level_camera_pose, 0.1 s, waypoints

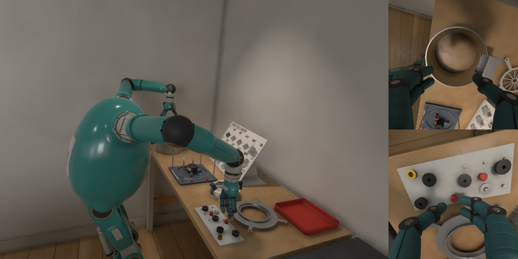R 177 554 846, 1 100 1, -24 -1 97, 22, tips 0 -20 146, 12 19 147, -12 19 147. L -150 398 1666, 0 100 1, 83 -1 56, 68, tips 0 43 145, 12 -42 147, -12 -42 147. Base. Camera 615, 2 25 97, 100 -8 0
R544639461501600501476499597022t500500500i500500500m500500500 L462600667500600501583499556068t500500500i500500500m500500500 B500500500

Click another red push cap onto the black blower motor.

L463600666500600501583499556069m500499500
